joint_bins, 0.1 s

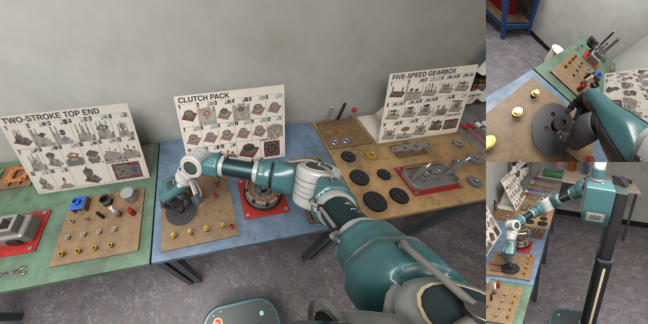R joints 53 13 -80 76 78 -52 -43, 475 147 863, 2 0 -100, -9 100 -1, 23, tips 15 20 125, 15 73 125, 7 43 74, -10 40 66, -22 39 60. Torso joints 813. Base. Head -11 53. Camera 127 -16 1525, 59 -11 -80, -19 -98 0

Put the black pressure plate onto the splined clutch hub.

126 127 128 124 128 130 125 61 128 128 128 128 128 128 128 128 128 128 128 128 128 128 128 128 128 128 128 128 128
